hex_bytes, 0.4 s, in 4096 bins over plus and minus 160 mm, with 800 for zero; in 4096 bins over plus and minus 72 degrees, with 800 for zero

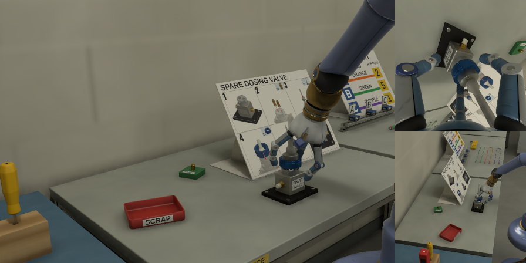R 230 355 1007, -23 91 34, -51 -41 76, 83, tips 0 -49 147, 43 25 146, -43 25 147. Camera 443, -1 25 97, 100 4 0

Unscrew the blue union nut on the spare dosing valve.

8428128048006A2B0C6A5800800800800800800800800800
